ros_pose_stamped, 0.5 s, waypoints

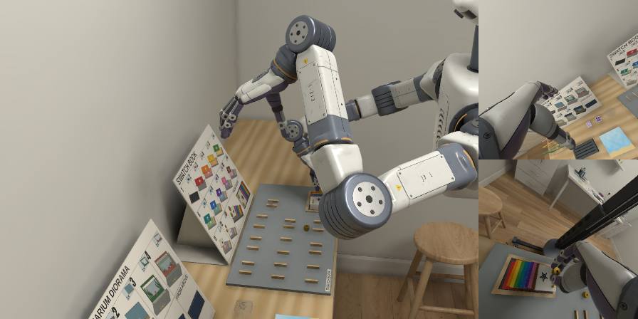R 416 -416 77, 0 0 -100, -96 29 -1, 9, tips 16 33 124, 24 57 126, 6 59 125, -10 43 57, -22 41 52. L 519 248 548, 0 0 -100, -100 0 0, 96, tips 15 12 123, 21 -106 124, 4 -106 125, -13 -107 122, -28 -104 102. Base. Camera 329 1364 1015, 18 -89 -42, -98 -19 -2
right_pose: {position: {x: 0.4155, y: -0.4159, z: 0.0773}, orientation: {x: -0.594, y: 0.805, z: -0.002, w: 0.001}}
right_gripper: {position: 0.0095}
right_thumb: {thumb_x: 0.0157, thumb_y: 0.0334, thumb_z: 0.1241}
right_index: {index_x: 0.0240, index_y: 0.0570, index_z: 0.1256}
right_middle: {middle_x: 0.0059, middle_y: 0.0587, middle_z: 0.1253}
right_ring: {ring_x: -0.0097, ring_y: 0.0428, ring_z: 0.0573}
right_little: {little_x: -0.0217, little_y: 0.0411, little_z: 0.0521}
left_pose: {position: {x: 0.5190, y: 0.2477, z: 0.5483}, orientation: {x: -0.707, y: 0.707, z: 0.000, w: 0.000}}
left_gripper: {position: 0.0960}
left_thumb: {thumb_x: 0.0150, thumb_y: 0.0120, thumb_z: 0.1231}
left_index: {index_x: 0.0211, index_y: -0.1056, index_z: 0.1242}
left_middle: {middle_x: 0.0040, middle_y: -0.1062, middle_z: 0.1253}
left_ring: {ring_x: -0.0126, ring_y: -0.1069, ring_z: 0.1215}
left_little: {little_x: -0.0282, little_y: -0.1044, little_z: 0.1022}
base: {forward: 0.0000, left: 0.0000, turn_left: 0.000}

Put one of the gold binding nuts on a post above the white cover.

right_pose: {position: {x: 0.4041, y: -0.4003, z: 0.0689}, orientation: {x: -0.706, y: 0.708, z: 0.001, w: -0.001}}
right_gripper: {position: 0.0000}
right_thumb: {thumb_x: 0.0147, thumb_y: 0.0389, thumb_z: 0.1230}
right_index: {index_x: 0.0233, index_y: 0.0536, index_z: 0.1239}
right_middle: {middle_x: 0.0058, middle_y: 0.0550, middle_z: 0.1239}
right_ring: {ring_x: -0.0097, ring_y: 0.0429, ring_z: 0.0571}
right_little: {little_x: -0.0217, little_y: 0.0411, little_z: 0.0527}
left_pose: {position: {x: 0.5187, y: 0.2475, z: 0.5485}, orientation: {x: -0.708, y: 0.707, z: 0.000, w: 0.000}}
